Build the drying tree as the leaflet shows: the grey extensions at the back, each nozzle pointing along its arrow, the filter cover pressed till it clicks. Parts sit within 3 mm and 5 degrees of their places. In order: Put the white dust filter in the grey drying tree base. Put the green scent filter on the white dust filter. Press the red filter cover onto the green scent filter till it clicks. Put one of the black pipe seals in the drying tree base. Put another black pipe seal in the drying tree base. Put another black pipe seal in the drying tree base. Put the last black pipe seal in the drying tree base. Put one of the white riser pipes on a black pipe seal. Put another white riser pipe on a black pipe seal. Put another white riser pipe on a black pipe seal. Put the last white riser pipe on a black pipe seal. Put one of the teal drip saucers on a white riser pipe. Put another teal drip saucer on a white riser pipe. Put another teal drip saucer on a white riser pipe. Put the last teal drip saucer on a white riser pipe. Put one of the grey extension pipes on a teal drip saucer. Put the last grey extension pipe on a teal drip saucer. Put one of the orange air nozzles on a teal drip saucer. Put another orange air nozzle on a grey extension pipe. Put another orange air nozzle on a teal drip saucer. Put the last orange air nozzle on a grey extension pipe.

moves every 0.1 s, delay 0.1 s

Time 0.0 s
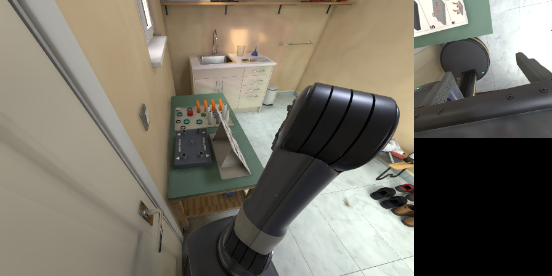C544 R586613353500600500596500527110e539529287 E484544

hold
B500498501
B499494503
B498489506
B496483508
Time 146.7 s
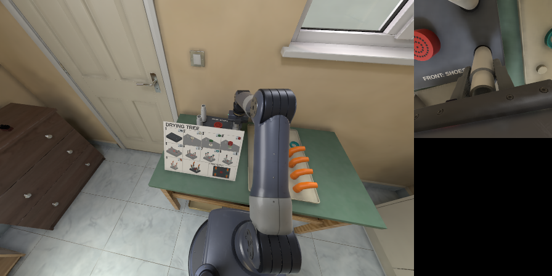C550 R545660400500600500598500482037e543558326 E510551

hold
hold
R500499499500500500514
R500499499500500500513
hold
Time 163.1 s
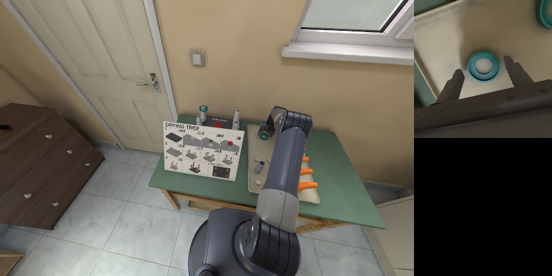C551 R603688410502599514599500483072e574585334 E510551

R500504499
R500504499
R500504499
hold
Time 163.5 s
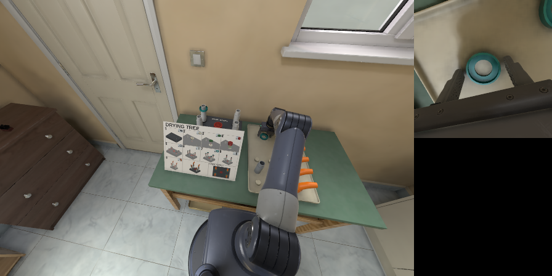C551 R603690410502599514599500483072e574587335 E510551

hold
R500499499500500500460
R500500499500500500460
R500500500500500500460
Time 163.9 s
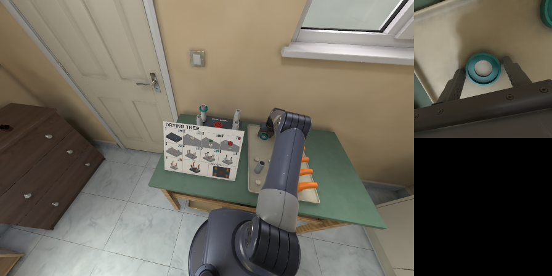C551 R603690410502599514599500483064e574587335 E510551

R500499500500500500460
R500499499500500500490
R500499499500500500490
R500499499500500500490
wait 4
R500488499
R500475499
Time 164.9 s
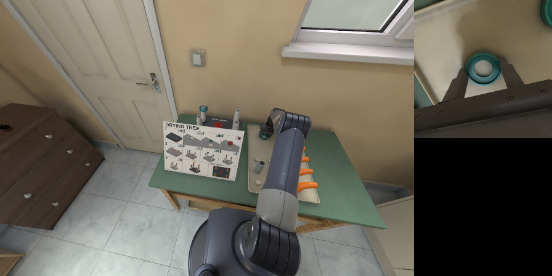C551 R603690410502599513599500483056e574587335 E510551

R499460499
R498452499
R492448499
R484451499
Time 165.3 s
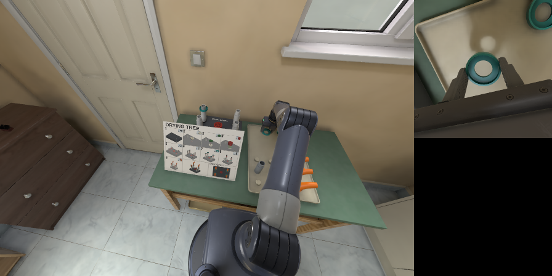C551 R603675410502599514599500483056e573578332 E510551

R472457500
R462462500
R455468499
R453473499
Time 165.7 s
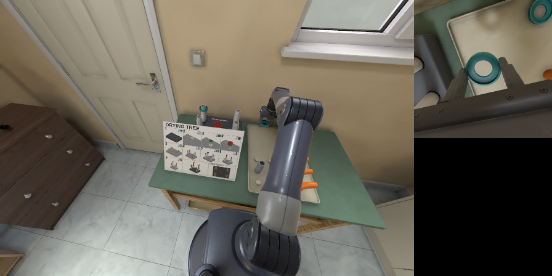C551 R591656410502599514599500483056e565566327 E510551

R450477500
R449479500
R448481500
R448482499
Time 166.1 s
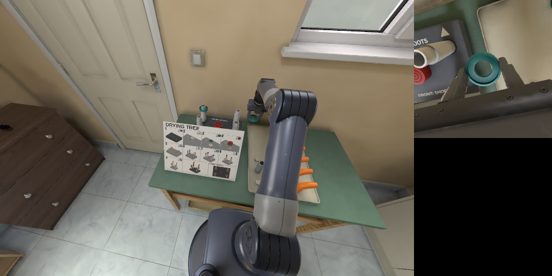C551 R569645411503599513599500483056e554558324 E510551

R448482499
R448482500
R448483500
R448483500
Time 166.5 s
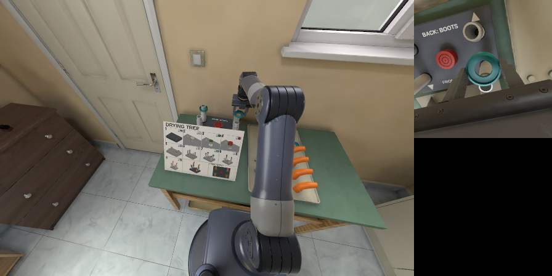C551 R546638411503599513599500483056e543554322 E510551

R447483499
R448485499
R447489500
R449495500
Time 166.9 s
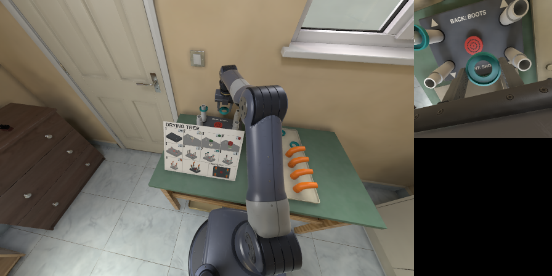C551 R523631412503599513599500483056e533554321 E510551

R455506500
R466516499
R480520499
R492516499
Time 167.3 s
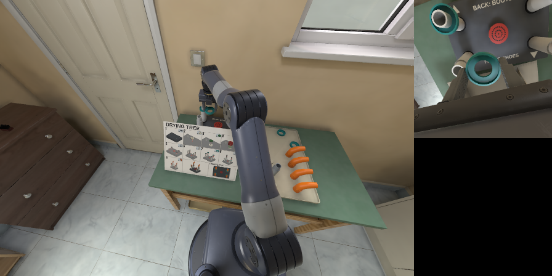C551 R503633412503599513599500483056e523559324 E510551

R499509499
hold
hold
hold
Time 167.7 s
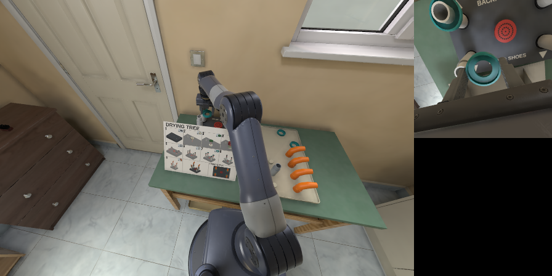C551 R501638412502599513599500483056e522561324 E510551

hold
hold
R502498498
hold
R502499499
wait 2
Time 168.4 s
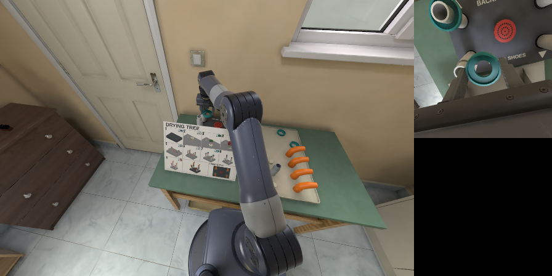C551 R501638412502599513599500483056e522560324 E510551

R492500499
R483501500
R477503500
R476505500
